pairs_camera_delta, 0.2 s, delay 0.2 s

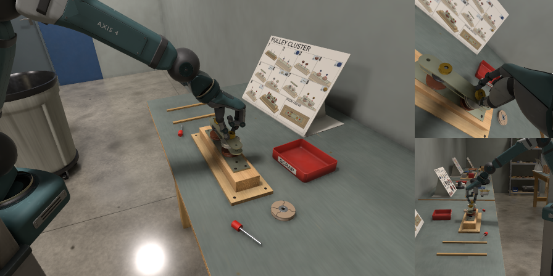R 64 -16 750, 6 86 51, 96 -19 19, 3, tips 3 33 124, 27 58 125, 7 45 69. Base. Camera 505, -7 -86 -51

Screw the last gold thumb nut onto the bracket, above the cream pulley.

position x=+0 y=+0 z=+0 grip=-3 thumb thumb_x=+10 thumb_y=+8 thumb_z=-2 index index_x=-5 index_y=-7 index_z=-3 middle middle_x=+0 middle_y=+0 middle_z=-1 | base forward=+0 left=+0 turn_left=+0.0
